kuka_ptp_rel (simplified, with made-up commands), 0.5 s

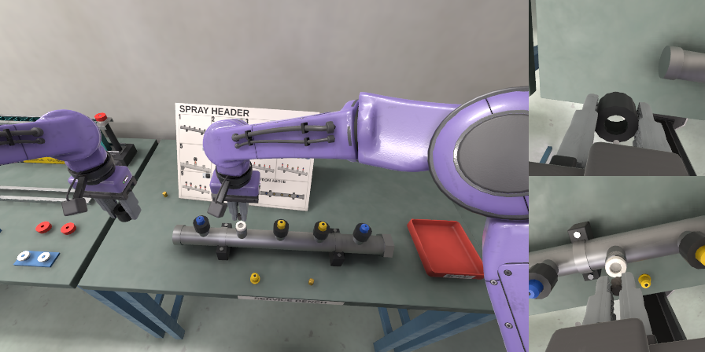R joints 132 -10 51 82 -14 -74 82, 454 90 160, 0 0 -100, 0 -100 0, 11. L joints 170 50 6 118 -34 -79 50, 424 344 182, 0 0 -100, 0 -100 0, 37. Torso joints 730. Base. Head 5 46. Camera 131 7 627, 69 5 -72, 8 -100 0

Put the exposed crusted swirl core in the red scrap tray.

R: PTP_REL {A1 2.31, A2 7.84, A3 -1.58, A4 7.72, A5 -2.93, A6 1.65, A7 -2.22}
R: GRIP(0.1)
L: PTP_REL {A1 -0.08, A2 0.07, A3 -0.05, A4 0.01, A5 -0.14, A6 0.10, A7 -0.03}
L: GRIP(27.1)
